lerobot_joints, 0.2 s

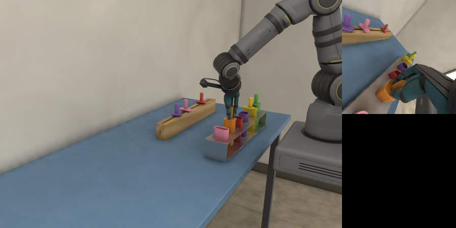R joints -40 11 -9 123 -33 70 136, 359 66 130, 0 -1 -100, 3 -100 1, 10, tips 13 28 104, 21 51 106, 6 50 105. Torso joints 586. Base. Camera 6 1024 452, 50 -81 -30, -85 -53 1
{"j1.pos": -39.8, "j2.pos": 11.4, "j3.pos": -9.1, "j4.pos": 122.5, "j5.pos": -32.5, "j6.pos": 69.8, "j7.pos": 136.5, "grip.pos": 12, "thumb_x.pos": 12.8, "thumb_y.pos": 27.7, "thumb_z.pos": 104.2, "index_x.pos": 20.5, "index_y.pos": 50.6, "index_z.pos": 105.8, "middle_x.pos": 5.5, "middle_y.pos": 49.6, "middle_z.pos": 105.3, "t1.pos": 586.4, "forward.pos": 0.0, "left.pos": 0.0, "turn_left.pos": 0.0}

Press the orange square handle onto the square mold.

{"j1.pos": -39.8, "j2.pos": 11.4, "j3.pos": -9.1, "j4.pos": 122.5, "j5.pos": -32.5, "j6.pos": 69.8, "j7.pos": 136.5, "grip.pos": 8, "thumb_x.pos": 12.8, "thumb_y.pos": 29.7, "thumb_z.pos": 104.1, "index_x.pos": 20.0, "index_y.pos": 48.4, "index_z.pos": 105.4, "middle_x.pos": 5.5, "middle_y.pos": 47.9, "middle_z.pos": 104.4, "t1.pos": 586.4, "forward.pos": 0.0, "left.pos": 0.1, "turn_left.pos": 0.0}
